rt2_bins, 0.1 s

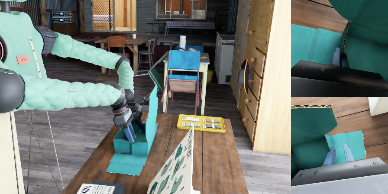R 714 -121 112, 36 2 -93, 6 -100 0, 27. L 698 158 22, 47 3 -88, 6 -100 0, 3. Base. Camera 1018 -1161 646, -22 93 -30, 97 23 1

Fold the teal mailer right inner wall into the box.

0 126 114 125 127 142 128 213 128 128 128 128 128 128 254 128 128 128
